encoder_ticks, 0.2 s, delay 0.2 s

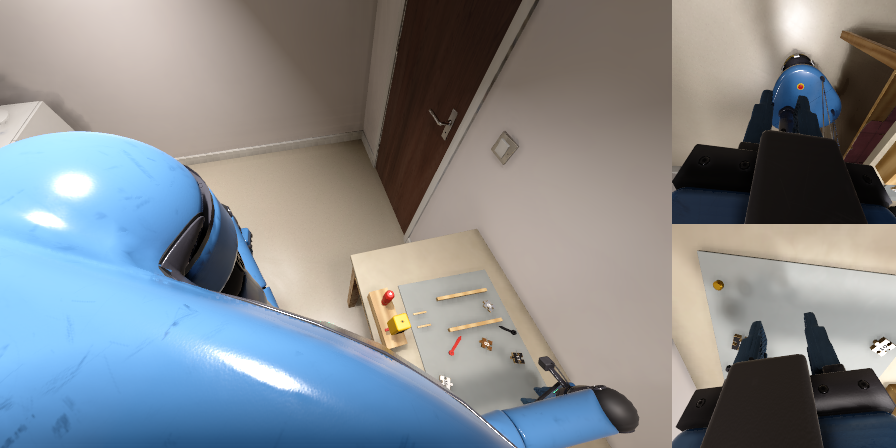R joints 47 1 94 0 -94 74, 323 -482 102, -1 -1 -100, -85 52 0, 44. L joints 61 -8 122 0 -113 -22, 219 471 205, 0 0 -100, 64 -77 0, 26. Torso joints 837. Base. Camera 89 35 948, 45 27 -85, 52 -86 0
2587,2056,3113,2043,974,2891,44,2747,1953,3431,2048,759,1803,26,837,0,0,2048

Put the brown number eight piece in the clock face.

2405,2064,3099,2050,979,2787,44,2747,1954,3431,2049,759,1803,26,837,0,0,2048
